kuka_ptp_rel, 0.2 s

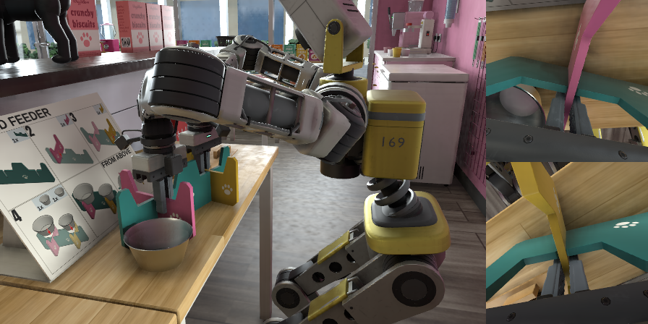R joints 112 8 -108 100 -70 73 -78, 370 28 62, 0 0 -100, 29 96 0, 9. L joints 124 52 -125 118 -74 75 41, 381 223 65, -1 1 -100, -28 -96 0, 9. Torso joints 230. Base. Camera 17 911 408, 26 -92 -31, -96 -26 -2

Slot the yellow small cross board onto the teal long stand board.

R: PTP_REL {A1 -0.23, A2 -0.11, A3 -0.11, A4 -0.05, A5 -0.21, A6 -0.14, A7 0.08}
R: GRIP(0.0)
L: PTP_REL {A1 0.01, A2 -0.01, A3 0.02, A4 -0.07, A5 0.06, A6 0.04, A7 -0.07}
L: GRIP(0.1)
